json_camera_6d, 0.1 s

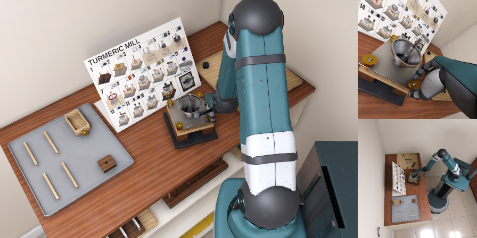R 113 -10 1186, 1 62 78, -11 -78 62, 16, tips 11 25 125, 21 68 126, 7 44 73. Base. Camera 1029, -1 -62 -78
{"arm": {"position": [0.113, -0.010, 1.186], "rotation": [-0.994, 0.089, -0.059, -0.106, -0.777, 0.620], "gripper": 0.016, "thumb": [0.011, 0.025, 0.125], "index": [0.021, 0.068, 0.126], "middle": [0.007, 0.044, 0.073]}, "base": [0.000, 0.000, 0.000]}

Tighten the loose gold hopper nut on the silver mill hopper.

{"arm": {"position": [0.113, -0.010, 1.186], "rotation": [-0.994, 0.089, -0.058, -0.106, -0.777, 0.620], "gripper": 0.005, "thumb": [-0.001, 0.033, 0.125], "index": [0.032, 0.060, 0.126], "middle": [0.007, 0.044, 0.073]}, "base": [0.000, 0.000, 0.000]}
